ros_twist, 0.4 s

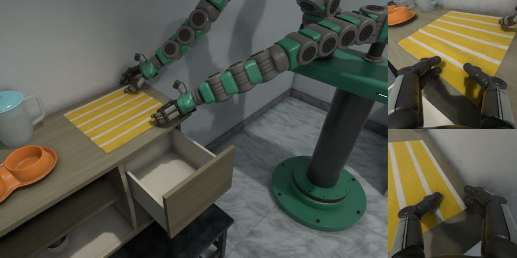R 757 -675 819, 71 -47 -53, -46 -87 17, 42, tips 0 -30 146, 12 29 147, -12 29 147. L 798 -422 818, 59 -66 -47, -79 -59 -17, 42, tips 0 30 145, 12 -29 147, -12 -29 147. Camera 1279 233 1407, -55 -55 -64, -70 72 -2

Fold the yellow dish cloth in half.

right_twist: {linear: {x: -0.001, y: 0.002, z: -0.007}, angular: {x: 0.00, y: 0.00, z: 0.00}}
right_gripper: {position: 0.042}
right_thumb: {thumb_x: 0.000, thumb_y: 0.000, thumb_z: 0.000}
right_index: {index_x: 0.000, index_y: 0.000, index_z: 0.000}
right_middle: {middle_x: 0.000, middle_y: 0.000, middle_z: 0.000}
left_twist: {linear: {x: 0.001, y: -0.001, z: -0.006}, angular: {x: 0.00, y: 0.00, z: 0.00}}
left_gripper: {position: 0.042}
left_thumb: {thumb_x: 0.000, thumb_y: 0.000, thumb_z: 0.000}
left_index: {index_x: 0.000, index_y: 0.000, index_z: 0.000}
left_middle: {middle_x: 0.000, middle_y: 0.000, middle_z: 0.000}
